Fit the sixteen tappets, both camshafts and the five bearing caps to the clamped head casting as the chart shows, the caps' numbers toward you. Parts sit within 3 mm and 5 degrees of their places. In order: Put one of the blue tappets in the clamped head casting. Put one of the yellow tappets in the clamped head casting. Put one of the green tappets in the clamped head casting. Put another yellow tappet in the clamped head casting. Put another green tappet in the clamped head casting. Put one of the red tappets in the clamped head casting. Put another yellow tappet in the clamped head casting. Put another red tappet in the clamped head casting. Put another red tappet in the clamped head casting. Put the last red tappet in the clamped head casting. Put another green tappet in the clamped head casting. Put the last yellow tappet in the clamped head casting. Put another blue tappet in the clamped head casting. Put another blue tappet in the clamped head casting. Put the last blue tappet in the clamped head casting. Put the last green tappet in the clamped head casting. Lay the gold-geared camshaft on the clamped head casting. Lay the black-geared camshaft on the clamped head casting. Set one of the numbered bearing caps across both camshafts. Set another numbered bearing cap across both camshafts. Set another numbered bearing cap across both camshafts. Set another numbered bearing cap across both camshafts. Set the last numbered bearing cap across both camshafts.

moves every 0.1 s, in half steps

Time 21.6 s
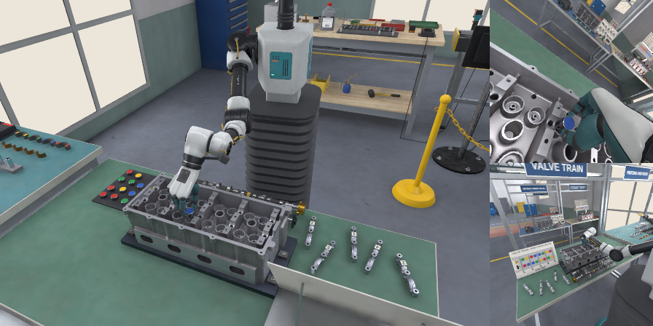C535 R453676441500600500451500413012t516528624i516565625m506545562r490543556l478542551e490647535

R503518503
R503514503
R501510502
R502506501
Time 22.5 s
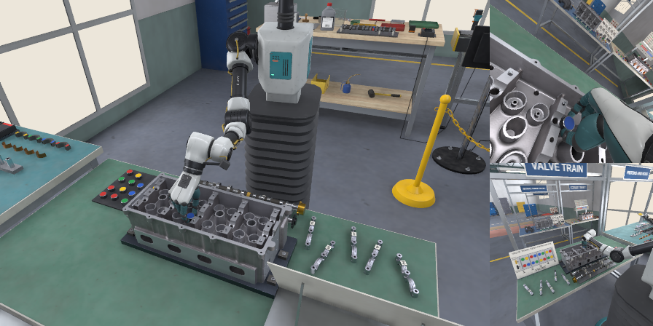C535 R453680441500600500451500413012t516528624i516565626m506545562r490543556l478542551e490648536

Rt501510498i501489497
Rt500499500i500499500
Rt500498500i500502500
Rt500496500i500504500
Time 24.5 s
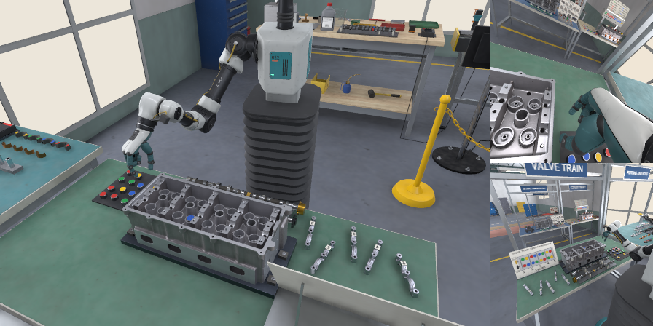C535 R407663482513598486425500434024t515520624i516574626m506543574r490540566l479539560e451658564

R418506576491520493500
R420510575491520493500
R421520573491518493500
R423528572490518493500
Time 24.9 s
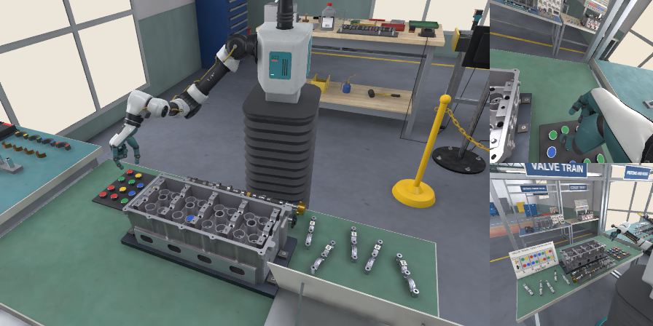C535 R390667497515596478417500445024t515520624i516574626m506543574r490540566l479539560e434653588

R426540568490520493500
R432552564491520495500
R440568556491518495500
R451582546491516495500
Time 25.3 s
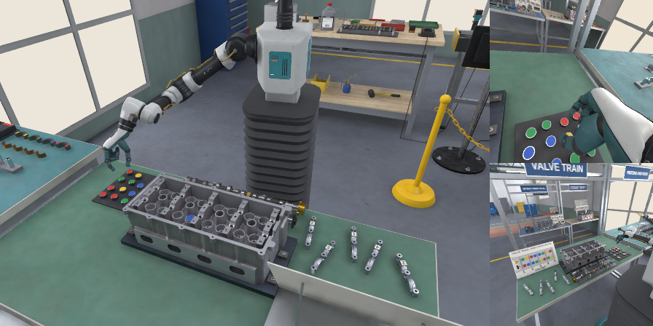C535 R375682510516593468409501458024t515520624i516574626m506543574r490540566l479539560e425643610

R463594533494512498500
R477598523496508499500
R491586510
R499566504
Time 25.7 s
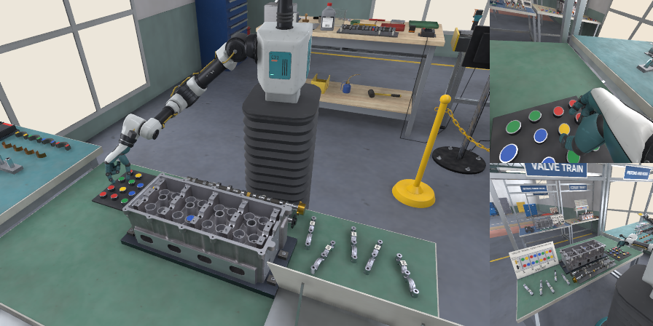C535 R371699513516593466408501461024t515520624i516574626m506543574r490540566l479539560e430650609

R502534501
hold
hold
R504496499
hold
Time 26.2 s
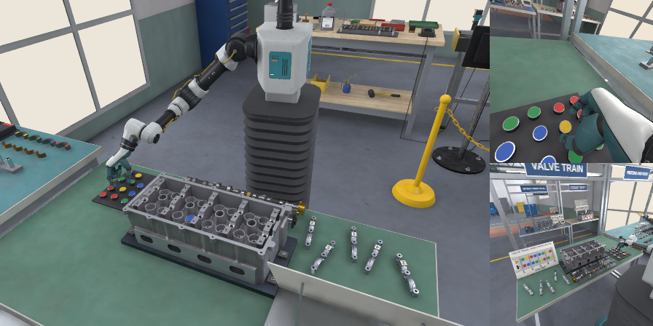C535 R371702513515593466408500461024t515520624i516574626m506543574r490540566l479539560e433652607

R502504499
R499518498
R499526496
R501528498
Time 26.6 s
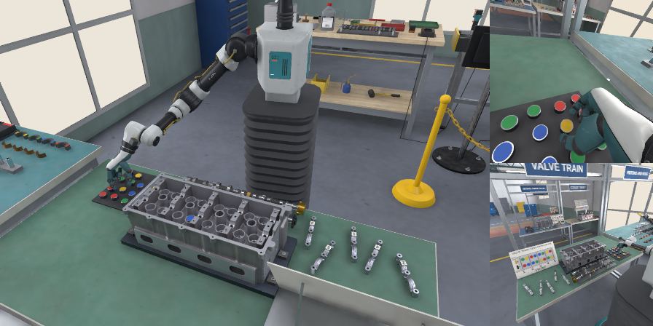C535 R371706513515593466408501461024t515520624i516574626m506543574r490540566l479539560e434654605

R502520501
R504508501
hold
hold
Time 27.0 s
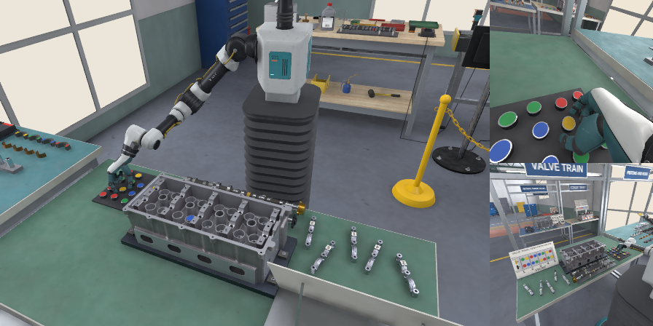C535 R371709513515593466408500461024t515520624i516574626m506543574r490540566l479539560e436656604

hold
Rt500505500i499494499
hold
Ri500495500
Rt500504500i500496500
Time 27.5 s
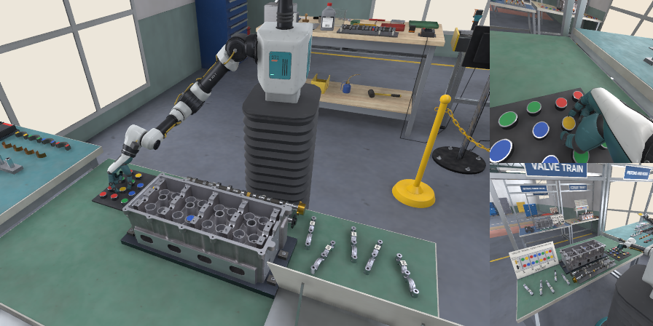C535 R371709513515593466408500461016t515525624i515569625m507543574r490540566l479539560e436656604

Ri500496500
R500496500t500504500i500495500
Rt500502500i500497500
Rt501510497i502491497m500500498r500500498l500501498
Rt502517495i503484495m500500497r500500497l501500497
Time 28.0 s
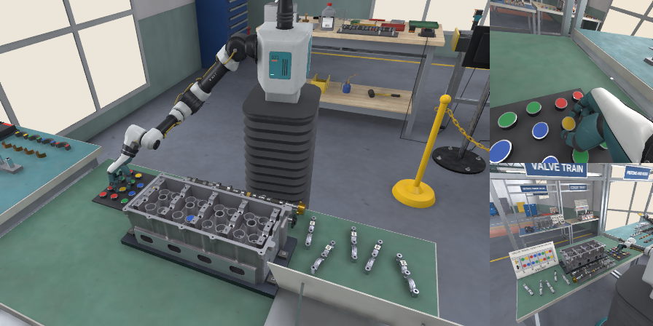C535 R371709513515593466408500461013t515527624i515566625m507543574r490540565l479539559e436656603

R504492501t502519494i503482494m500500497r500500497l501501497
R504468501t501519494i502481494m500500497r500500497l501501497
R504440501m500500497r500500497
R507412498499496502500t502518495m500500497r500500497l500500498
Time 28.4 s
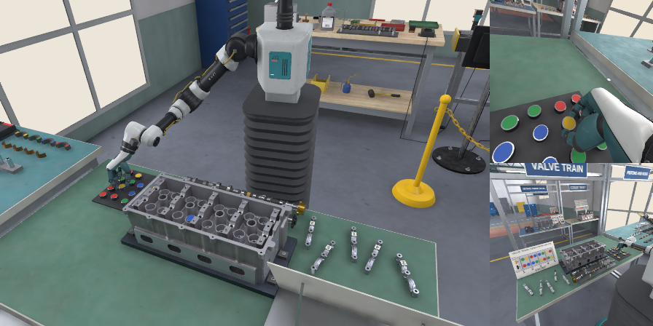C535 R371703513515593466408500461011t514528624i515565625m507543570r490540561l479540555e433653606

R514398494500490500500m500500497r500500497l500500498
R525392486500480500500
R535398481500474500500m500500497r500501497l500501498
R550406471500468500500
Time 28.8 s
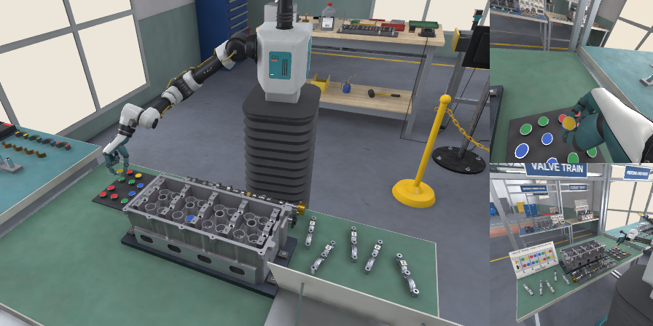C535 R375682510518593468413499450011t514528624i515565625m507543566r490541558l479540553e424641612

R562416464501464498500m500500497l500501498
R573430456501464498500m500501498r499501499
R581442450500464500500
R588456446500464500500
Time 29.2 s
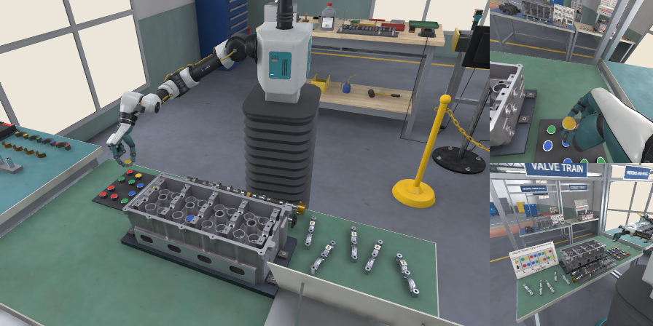C535 R390668501526593474429500430012t514528624i515565625m507544563r490542556l478541551e422638607

R590466447500464500500
R593476443500464500500m500501499r500501499
R593484443500464500500
R593490443500464500500
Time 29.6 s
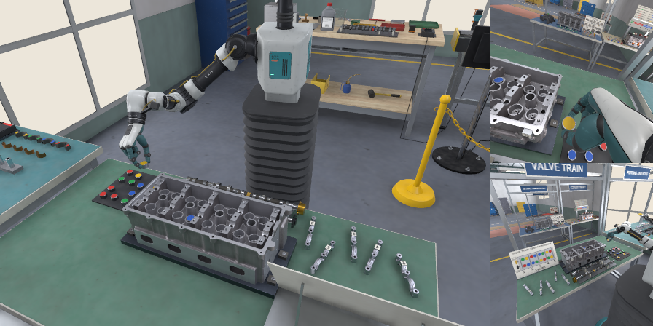C535 R409663490532593481449500414012t514528624i515565625m507545563r490542556l478541551e430650591

R595492444500464500500
R596494442500464500500
R595496444500464500500
R595496444500464500500
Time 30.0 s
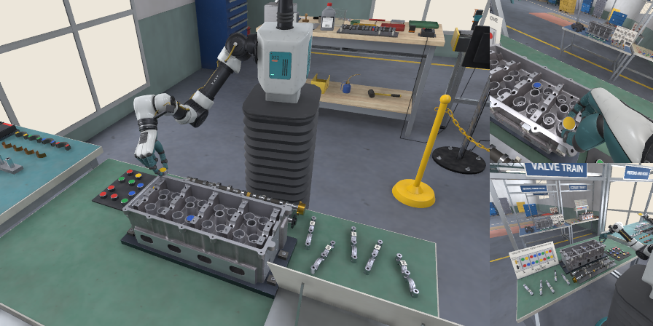C535 R428663478536593490473500404012t514528624i515565625m507545562r490543556l478541551e444656571

R595496444500466500500
R594498446500468500500
R596502446498470499500
R591510449498480499500
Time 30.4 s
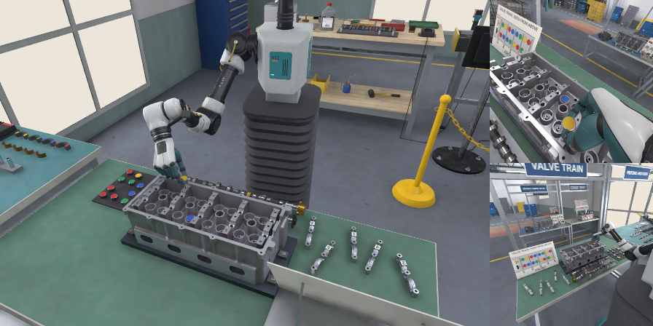C535 R448663466537593499497500400012t514528624i515565625m507545562r490543556l478541551e459656554

R584522453500488500500
R557536468
R529544485
R509530498
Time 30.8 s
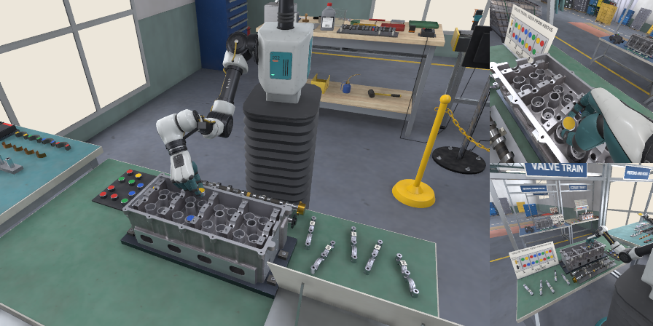C535 R460671459537593501503501400012t515528624i515565625m507545562r490543556l478541551e471657549

hold
hold
hold
hold
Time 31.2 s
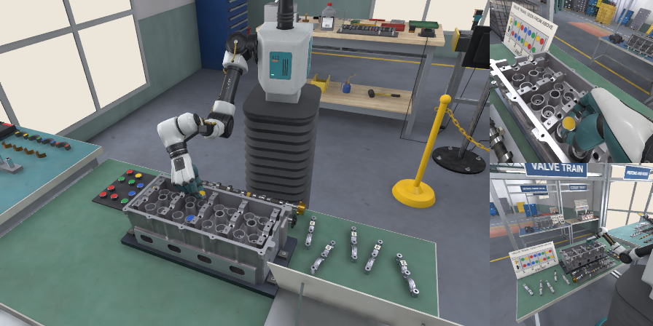C535 R460672459538593501502500400012t515528624i515565625m507545562r490543556l478541551e471658549

hold
R504506501
R504518501
R504522501t503519494
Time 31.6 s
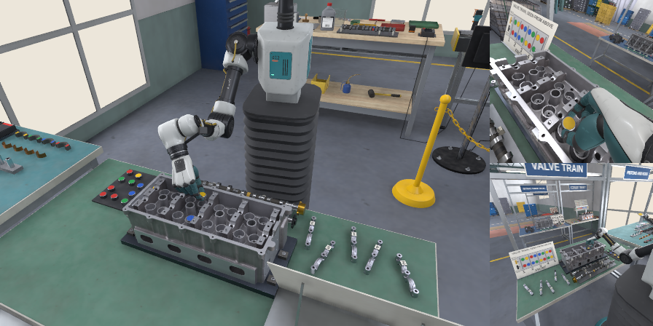C535 R460675459538593501502500400012t515528624i515565625m507545562r490543556l478541551e472658550

R504520501
R504516501
R501514502
R501510502499500502500
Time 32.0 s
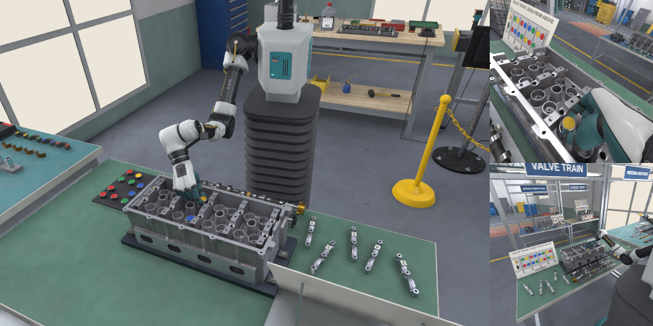C535 R461679459538593501502500400012t515528624i515565625m507545562r490543556l478541551e472659551

R502508501
hold
hold
hold
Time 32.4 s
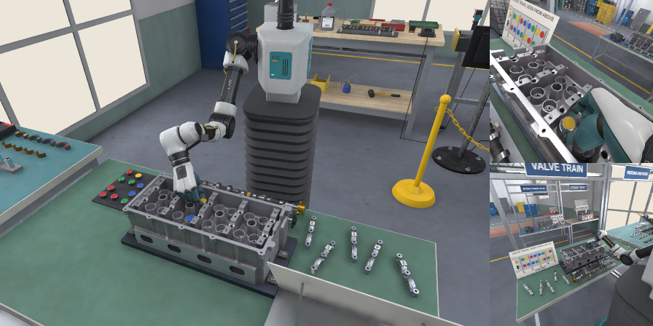C535 R460680459537593501502500400012t515528624i515565625m507545562r490543556l478541551e473660551

hold
Rt502514496i502486496
Rt501505499i501495499
Rt500499500i500501500
Rt500497500i500503500
Ri500503500
R501492502
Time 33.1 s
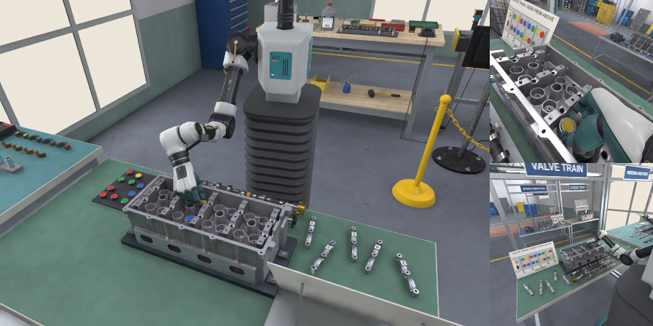C535 R461680459537593501502500400017t515525624i515569625m507545562r490543556l478541551e473660551

R501468502t500499500i500502500m500499504r500500503l500500502
R499440504t500499500m500498507r500499503l500499503
R486418513m499499508r500498507l501498506
R467416528499498502500m499500506r500500504
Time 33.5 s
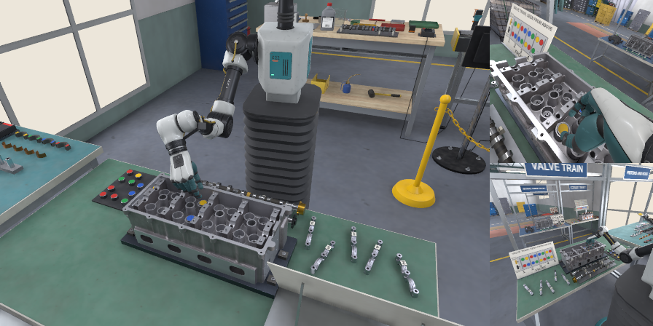C535 R458668460537593501502500400018t515524624i515570625m506543570r490541561l479540556e470658549

R443440546501494504500m500500502r500500504l500500503
R422474561500492506500m500500502r500500502l500500502
R414492567500492508500m500500502r500500502
R414496569499492510500r500500502
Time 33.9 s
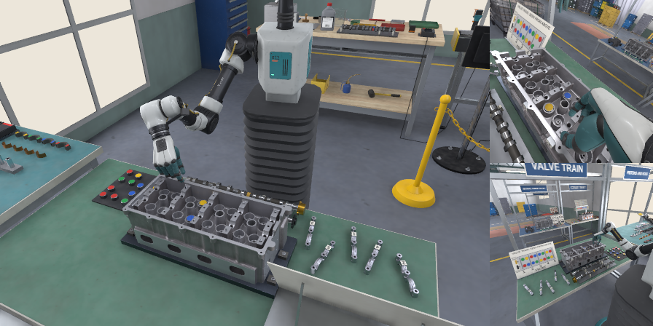C535 R442663473531595502507500400018t515524624i515571625m506543573r490541564l478539558e455656557

R416496568499492510500m500500502l500500501
R414496567499492510500r500499501
R415496565499492510500r500499501
R414496567499492510500
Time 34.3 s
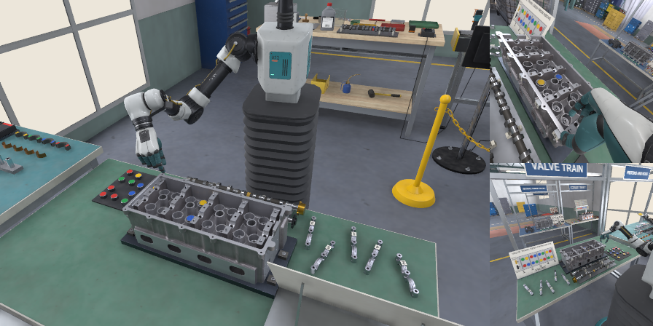C535 R423663487524597503513500401018t515524624i515571625m506543574r490540566l478539559e438651573

R414498569499492510500
R414498567499492510500
R412500567497490510500
R412502567497490510500
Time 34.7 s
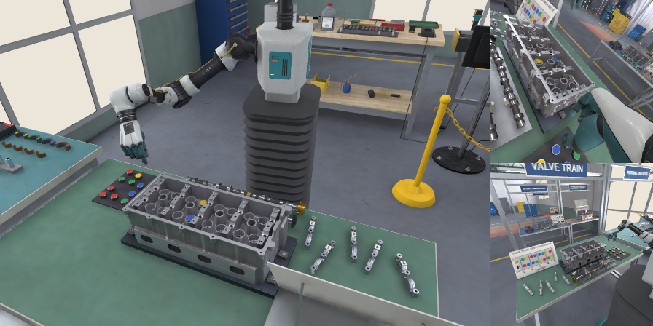C535 R404663501517599503520500402018t515524624i515571625m506543574r490540566l478539559e424641589

R414506567497492510500
R417512566497492510500
R416520568497492510500
R417528564497492512500
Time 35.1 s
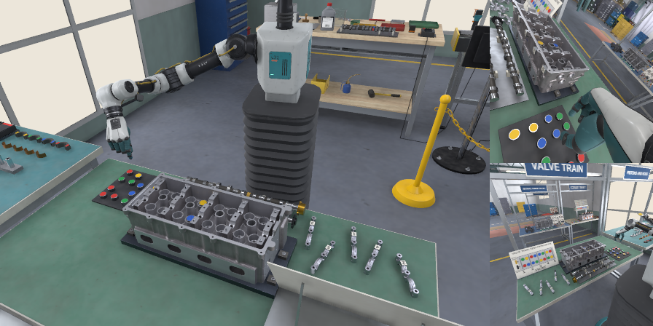C535 R386667515510600502526500403018t515524624i515571625m506543574r490540566l478539559e417629601

R422540561497492512500
R427552558497492510500
R435566552499494510500
R444578544499494510500
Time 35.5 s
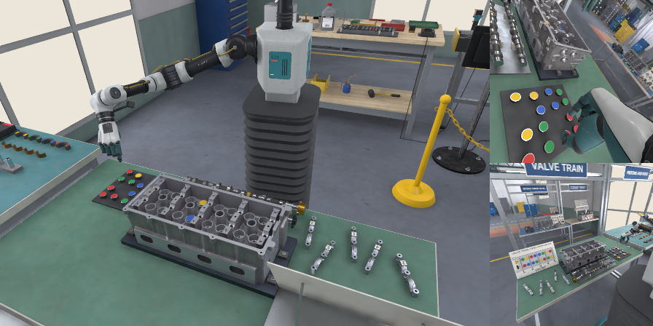C535 R370680526502600501530500405018t515524624i515571625m506543574r490540566l478539559e416627604

R460590532
R476596520499496504500
R491586510
R501566502
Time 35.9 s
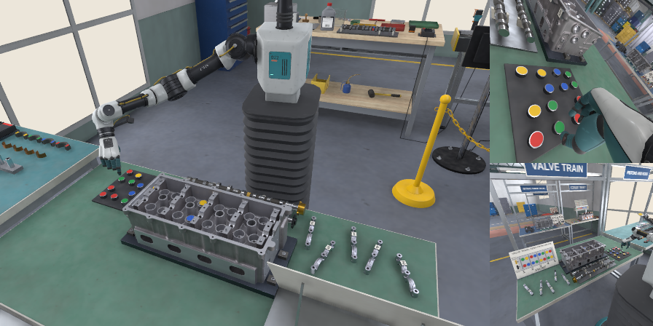C535 R365699530501600500533500406018t515524624i515571625m506543574r490540566l478539559e420635595

R506534502
hold
hold
R504494501
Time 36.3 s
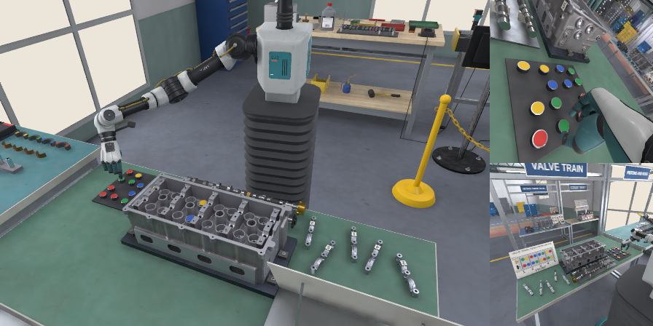C535 R365702530500600500533500406018t515524624i515571625m506543574r490540566l478539559e421637592

hold
R502502499t500496500i500503500
R499516496
R500526494
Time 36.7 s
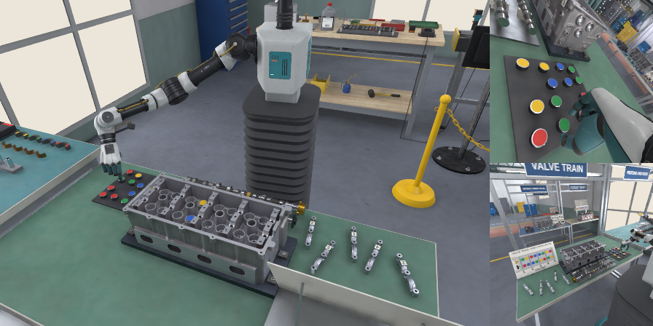C535 R364705529500600500533500405022t515521624i515573625m506543574r490540566l478539559e422637589

R503528497
R506518500
R506506502
hold
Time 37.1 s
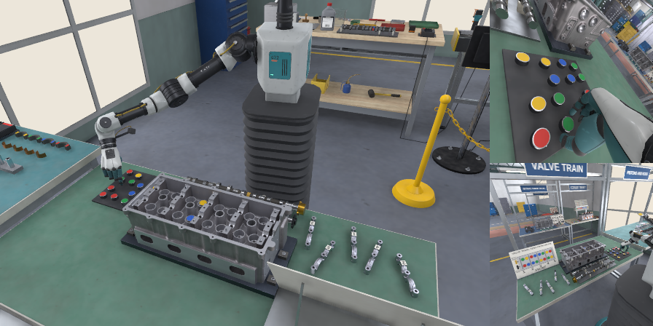C535 R364709529500600500533500406023t515520624i515573625m506543574r490540566l478539559e423636582

R505494504
hold
Rt500505500i500495500
R507492504
R509492507i500495500
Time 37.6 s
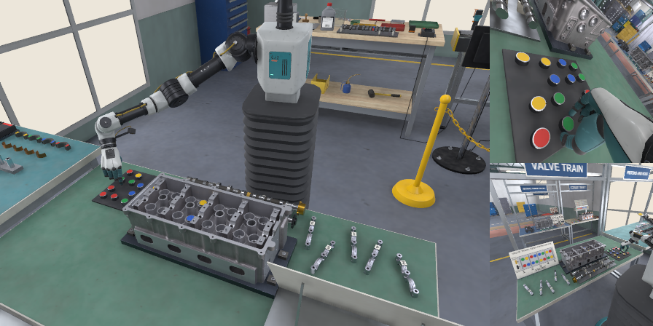C535 R364709529500600500533500406018t515523624i515570625m506543574r490540566l478539559e423636583

Rt500503500i500495500
Rt500503500i500495500
Ri500495500
Rt500501500i500497499
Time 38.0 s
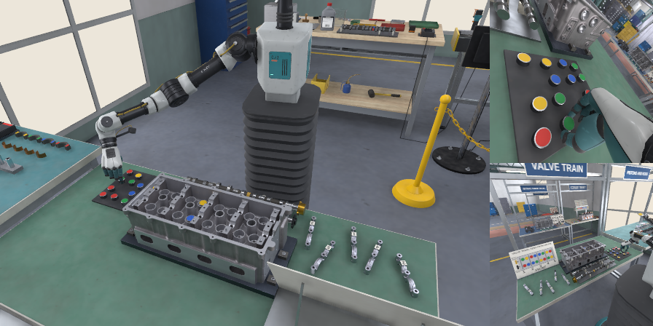C535 R365709529500600500533500406014t515526624i515566626m506543574r490540566l478539559e423637585

R506494502t501509498i501490497m500500498r500500498l501500499
Rt502517495i503483494m500500497r500500497l501500497
Rt502520494i503482494m500500497r500500497
R504488501i503482494m500500497r500500497l501500498
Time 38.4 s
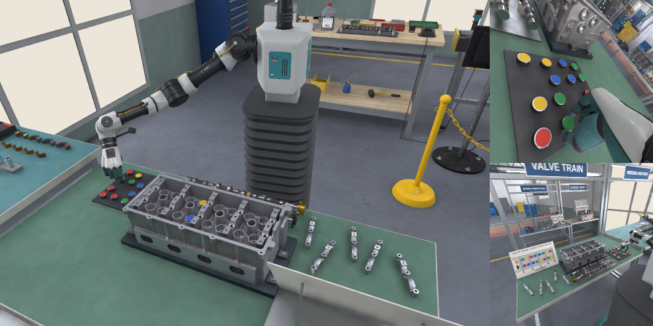C535 R365709529500600500533500406012t515527624i516564625m506543571r490540563l479540556e423637585

R502466501m500500497r500500497l501501498
R502438499m500500497r500500497l500500498
R507408496500504500500m500500497r500500497l500500498
R515390490500506500500
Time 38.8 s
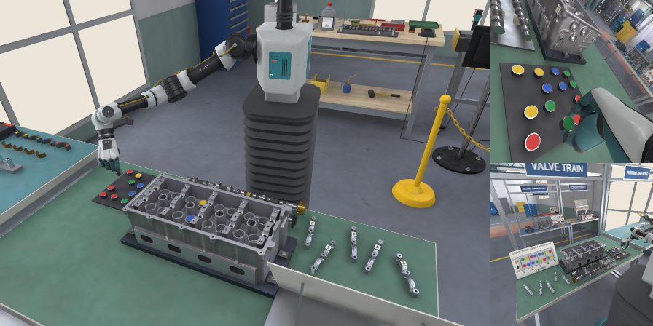C535 R365695528500600500531500405012t515527624i516564625m506543567r490540559l479540554e420635593

R527388479500510500500m500500497r500501497l500501498
R539394465498514499500
R553406453498518499500
R563418441501518498500m500501498r500501499l500501499
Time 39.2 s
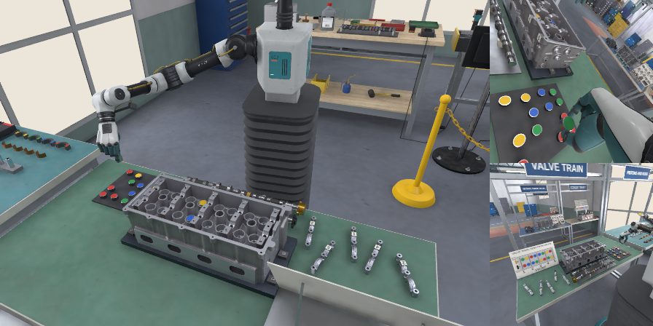C535 R373675520499600500521500402012t515527624i516564625m507543565r490541557l478541552e417628604

R569434432501520498500
R573448425498520499500
R577460420498520499500m500501499r499501499
R579468419500518500500
